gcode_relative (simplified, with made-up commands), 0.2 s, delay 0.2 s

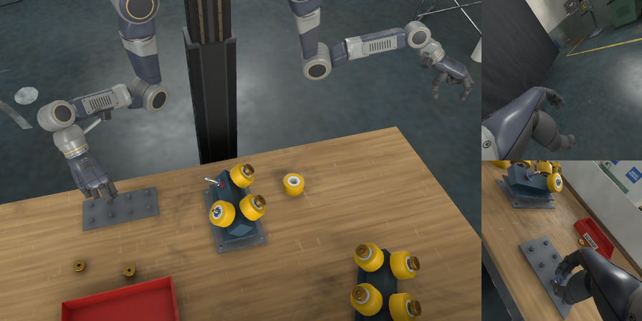R 347 -383 44, 0 0 -100, 91 42 0, 15, tips 15 31 124, 24 60 125, 6 60 125, -10 42 56, -22 41 51. L 266 698 80, 19 16 -97, -49 -84 -23, 62, tips 15 -8 124, 24 -85 125, 6 -85 125, -10 -40 67, -21 -39 59. Base. Camera 1009 -188 870, -63 16 -76, 26 97 0

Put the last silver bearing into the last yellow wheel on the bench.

T1 G91 G1 X1.2 Y6.7 Z24.0 A0.0 B0.0 C0.0 S0.5
T2 G91 G1 X0.0 Y0.0 Z0.0 A0.0 B0.0 C0.0 S62.0
